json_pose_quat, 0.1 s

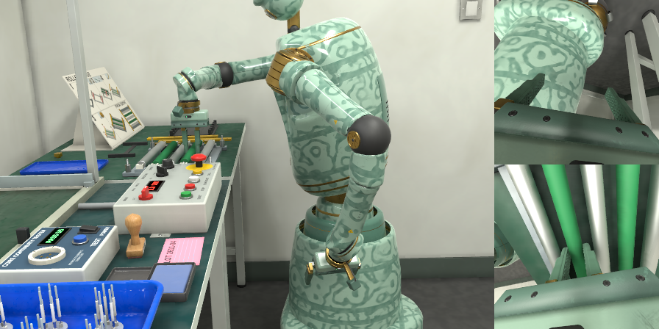R 465 73 800, 0 0 -100, 99 16 0, 24. L 28 258 485, 23 -59 -77, 93 37 -1, 110. Base. Camera -80 1602 1165, 23 -94 -25, -97 -22 -4
{"right": {"position": [0.465, 0.073, 0.800], "rotation": [0.001, -0.649, -0.761, -0.002], "gripper": 0.024}, "left": {"position": [0.028, 0.258, 0.485], "rotation": [0.275, 0.528, 0.781, -0.192], "gripper": 0.110}, "base": [0.000, 0.000, 0.000]}

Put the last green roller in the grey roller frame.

{"right": {"position": [0.465, 0.072, 0.796], "gripper": 0.015}}
